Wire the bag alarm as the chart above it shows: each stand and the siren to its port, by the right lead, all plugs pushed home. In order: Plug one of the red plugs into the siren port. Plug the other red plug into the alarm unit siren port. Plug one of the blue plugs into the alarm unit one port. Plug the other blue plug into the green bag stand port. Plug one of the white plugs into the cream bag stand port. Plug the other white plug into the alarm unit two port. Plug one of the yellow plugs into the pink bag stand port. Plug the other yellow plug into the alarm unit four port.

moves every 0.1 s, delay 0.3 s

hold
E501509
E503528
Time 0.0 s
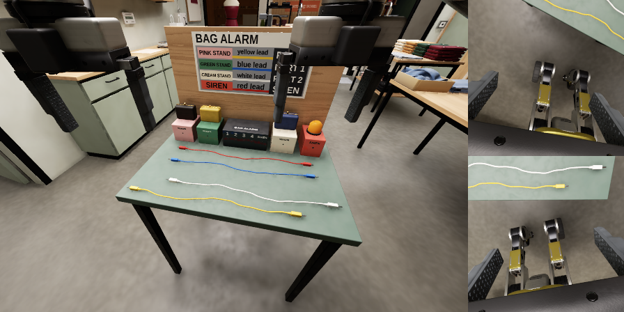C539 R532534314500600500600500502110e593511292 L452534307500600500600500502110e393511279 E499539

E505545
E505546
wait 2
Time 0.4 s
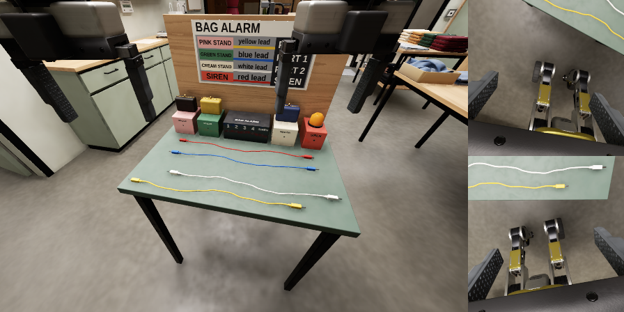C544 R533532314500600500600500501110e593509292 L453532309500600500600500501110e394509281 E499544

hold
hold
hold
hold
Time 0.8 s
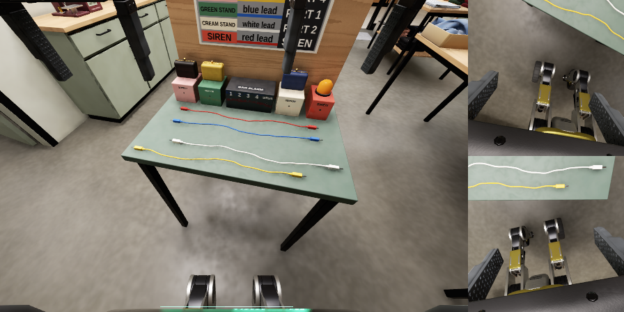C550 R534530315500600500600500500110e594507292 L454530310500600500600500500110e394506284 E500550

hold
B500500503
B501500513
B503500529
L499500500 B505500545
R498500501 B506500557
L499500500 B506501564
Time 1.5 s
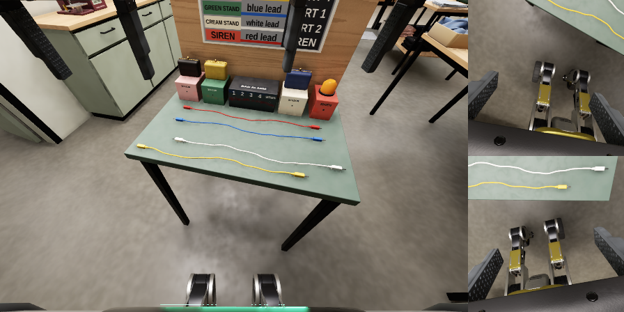C550 R534530315500600500600500500110e594507293 L454530310500600500600500500110e394506284 E500550

B506501565
L499500499 B506500561
B505500552
L501500500 B503500539
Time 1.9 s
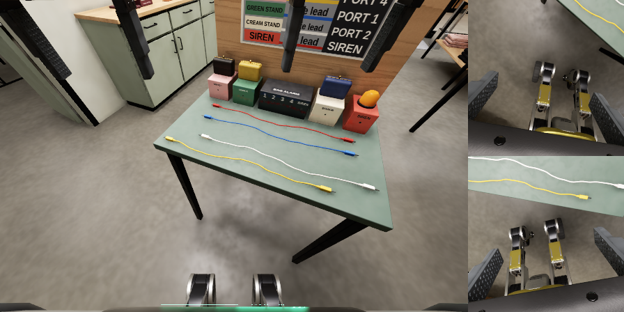C550 R533530315500600500600500500110e594507293 L454530310500600500600500500110e394506284 E500550

B502500523
R501500499 L501500500 B503500507
L502500501 B512500500
B526500499
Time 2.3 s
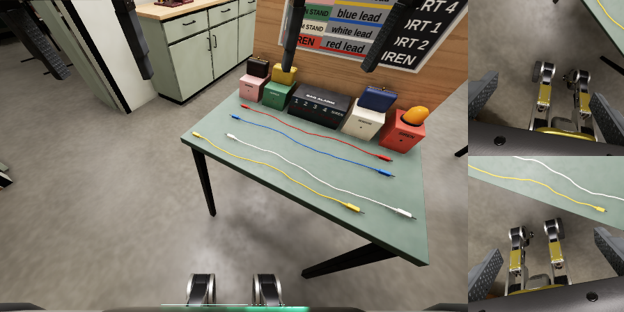C550 R533530315500600500600500500110e594507293 L454530310500600500600500500110e394506284 E500550

B541500500
B551500500
B555500501
R501500500 L500500500 B554500501
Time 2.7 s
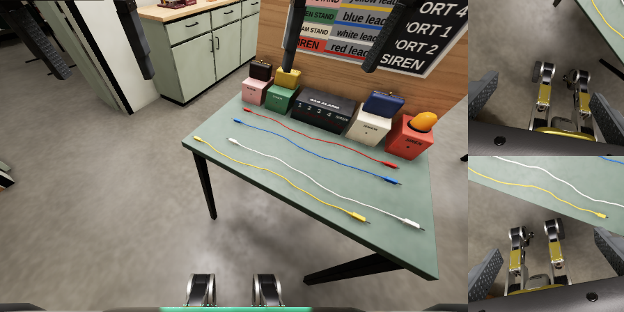C550 R534530315500600500600500500110e594507293 L454530311500600500600500500110e395506284 E500550

B548500501
B538500500
B525500500
hold
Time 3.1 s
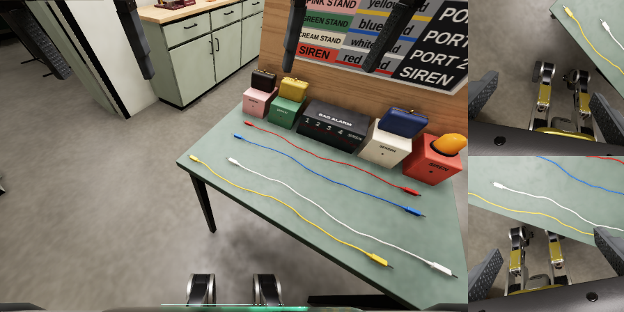C550 R534530315500600500600500500110e594507292 L454530310500600500600500500110e395506283 E500550

B501500493
B500500481
B503500467
L501501502 B505500454
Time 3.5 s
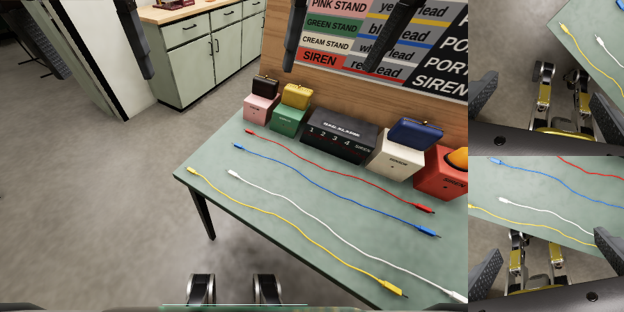C550 R534530315500600500600500500110e594507292 L454530310500600500600500500110e394506283 E500550

R501500500 B506500444
L501500500 B506500436
L501500500 B506500430
B507499428
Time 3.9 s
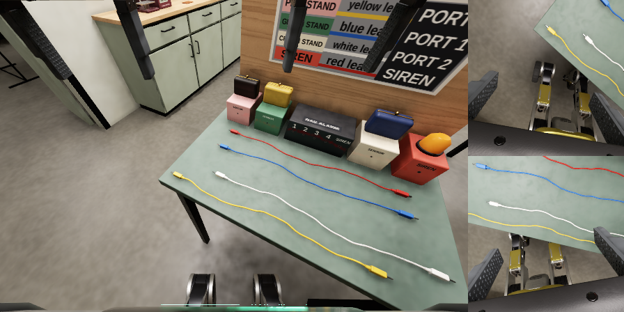C550 R534530315500600500600500500110e593507294 L454530311500600500600500500110e393506281 E500550

B507499428
B507500431
B506500436
B505500444
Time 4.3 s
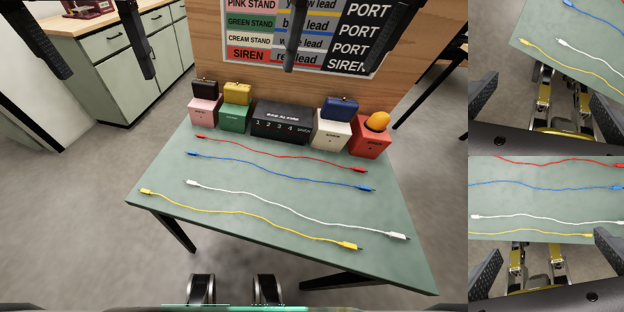C550 R534530315500600500600500500110e594507292 L454530311500600500600500500110e395506284 E500550

B504500454
B503500466
B502500479
R499500500
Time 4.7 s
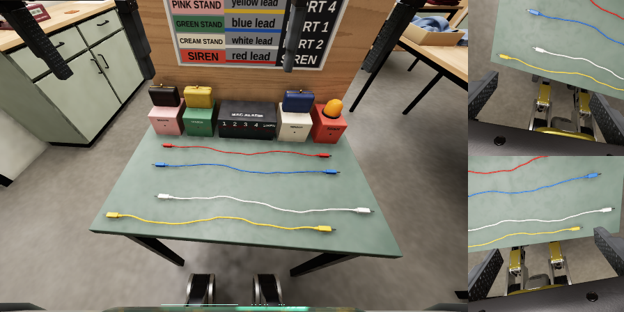C550 R534530315500600500600500500110e594507292 L454530311500600500600500500110e394506284 E500550

L499500499
hold
hold
hold
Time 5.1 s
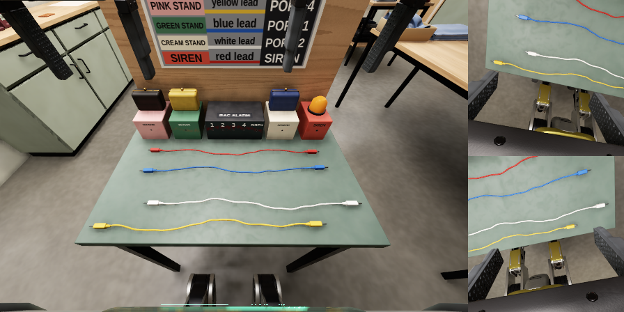C550 R534530315500600500600500500110e594507292 L454530310500600500600500500110e395506284 E500550

R502504502501503500497 L499504502501497500497
R503508504501506500494e506498495 L497508504501494500494e496499495
R505511505502508500500e509495492 L497511506501492500500e494496492
R506513505502509500496e510495491 L496512507502491500496e494495492
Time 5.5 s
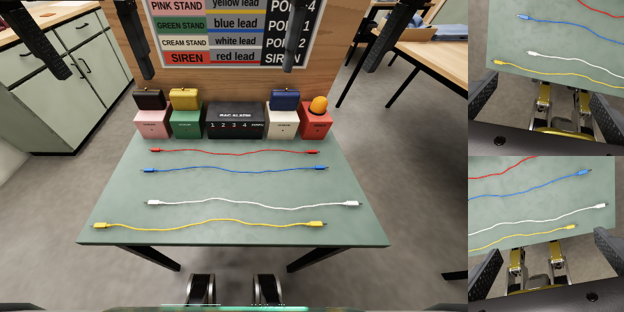C550 R534530316500600501600500498107e594508292 L454531311500600501600500502107e394507284 E500550

R507515506502510500500e509495491 L495514508503490500500e494495492
R507516507503511500495e509496491 L494516509503489501495e495496492
R508516508503512499500 L493516509503488501500
R509517508502513499495 L493517510503488500495
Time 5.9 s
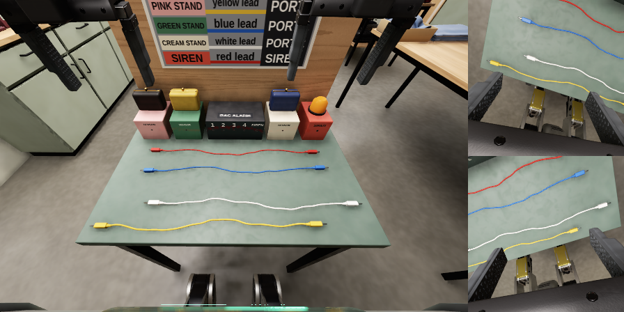C550 R537537318500600503599500485100e598506289 L452537314500600503599500516100e392505280 E500550

R509519509503514499500 L493519511503487501500
R510520510503514499495 L493520511503486501494
R510520510503514499500 L493521510503485501500
R510521510503515499494 L493521510503485501495
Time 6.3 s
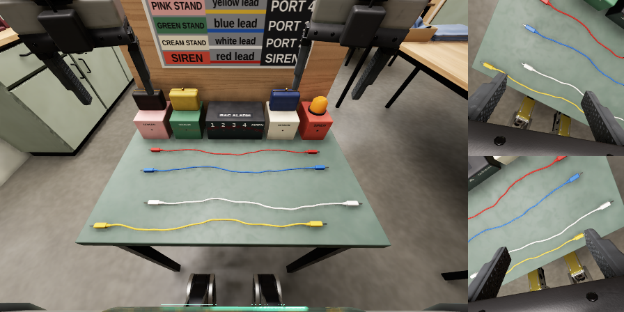C550 R540543321502600506595500468090e601506287 L449543318498600507595500532090e390506279 E500550

R510521510503515498500 L493522511503485502500
R511522509503516498494 L492522513503485502494
R511522510503516498500e502504499 L492522513503485502500e501503503
R511522510503516497494 L492522512503484503494
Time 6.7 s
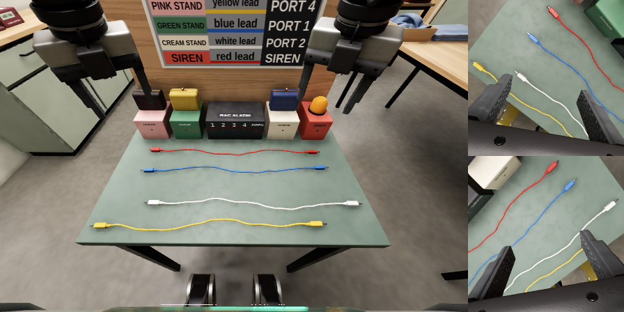C550 R545553326507599510583500445079e603511286 L446554323493599511583500555079e389510279 E500550

R510521510503516497500 L492522512503484503500
R511522510502516498494 L492523512503484502494
R511522510502516498500 L491522512502484503500
R512522509502516497495 L491521511502484503495
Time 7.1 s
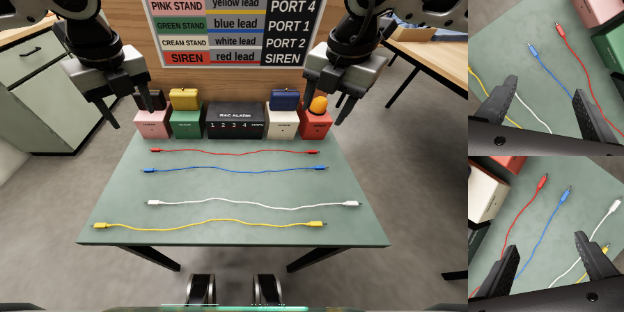C550 R550563331514598512567500426067e604513287 L442564328486598512568500574067e390512281 E500550

R512522508502515496500 L492520512502485503500
R512522508502515497495 L492521511502486503495
R511521508502515497500 L493520510502486503500
R510520507501514497495 L494519510502486503495
